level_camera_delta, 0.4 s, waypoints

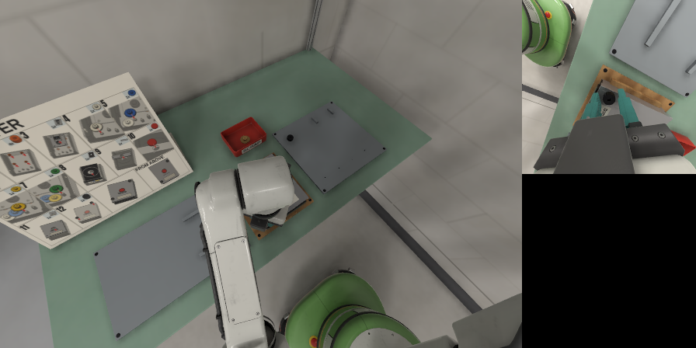R 6 484 110, -1 100 0, -96 -1 29, 33. Base. Head -34 64. Camera 542, 0 90 44, 100 0 0

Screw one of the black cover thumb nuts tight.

R500500500500500500492 B500500500
